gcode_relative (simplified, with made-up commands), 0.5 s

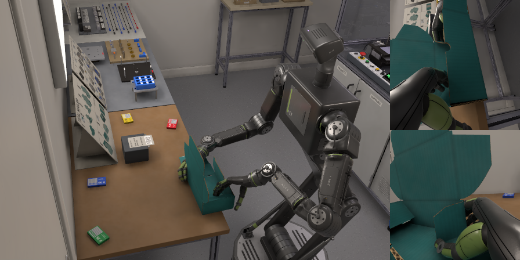R 493 -79 15, 19 84 -51, 87 10 49, 57, tips 32 18 123, 21 90 125, 4 91 125, -12 85 122, -27 87 109. L 405 111 53, 56 31 -77, -51 86 -3, 87, tips 15 1 125, 21 -100 125, 4 -101 125, -12 -97 122, -28 -97 106. Base. Camera 898 1187 1278, -24 -76 -60, -96 27 4

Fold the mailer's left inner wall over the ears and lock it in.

T1 G91 G1 X0.0 Y0.0 Z0.0 A0.0 B0.0 C0.0 S70.6
T2 G91 G1 X28.7 Y-5.1 Z-0.3 A2.8 B-0.8 C-19.3 S73.2
T2 M100 (thumb) -0.6 -3.8 -0.7
T2 M100 (index) 0.1 4.6 -0.2
T2 M100 (middle) 0.1 4.0 -1.0
T2 M100 (ring) 0.1 5.1 0.0
T2 M100 (little) 0.0 2.6 1.7
